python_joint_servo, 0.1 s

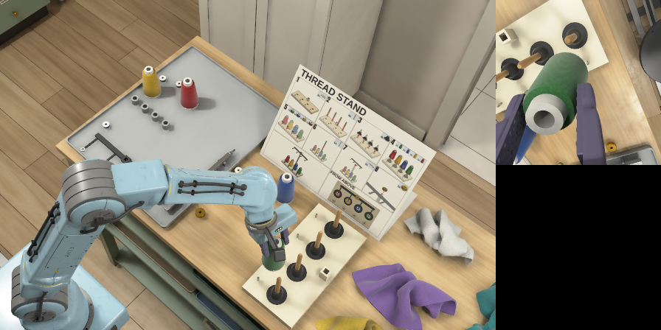R joints 38 22 7 100 -41 65 -112, 448 -322 235, -8 -30 -95, -97 26 0, 42. Torso joints 530. Base. Camera -21 -639 1464, 42 34 -84, 66 -75 2
arm.servo_j([0.667, 0.381, 0.114, 1.740, -0.723, 1.133, -1.955])
arm.gripper.move(0.042)
torso.move(0.530)
base.move(0.000, 0.000, 0.000)

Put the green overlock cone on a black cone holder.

arm.servo_j([0.726, 0.386, 0.100, 1.720, -0.708, 1.119, -2.028])
arm.gripper.move(0.033)
